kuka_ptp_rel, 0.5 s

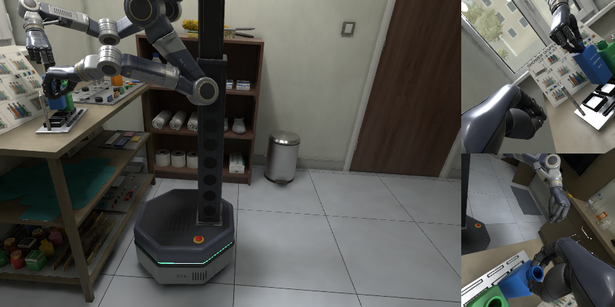R joints 2 71 -54 51 89 -98 -78, 502 45 969, 0 1 -100, -55 83 1, 20, tips 15 28 124, 24 63 126, 6 64 125, -10 43 57, -22 42 51. L joints -2 -31 33 134 56 -50 -41, 371 259 933, 49 -8 -87, -85 14 -50, 0, tips 14 -47 122, 22 -51 125, 3 -49 124, -12 -51 122, -28 -53 110. Torso joints 578. Base. Camera -144 1173 1199, -5 -89 -45, -100 3 5

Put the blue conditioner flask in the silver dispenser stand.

R: PTP_REL {A1 1.06, A2 -4.08, A3 -0.57, A4 0.98, A5 -2.15, A6 3.17, A7 -0.94}
R: GRIP(5.5)
R: SET_thumb({thumb_x 0.8, thumb_y 6.9, thumb_z -2.1})
R: SET_index({index_x -0.5, index_y -1.3, index_z -0.2})
R: SET_middle({middle_x 0.2, middle_y -2.0, middle_z -0.6})
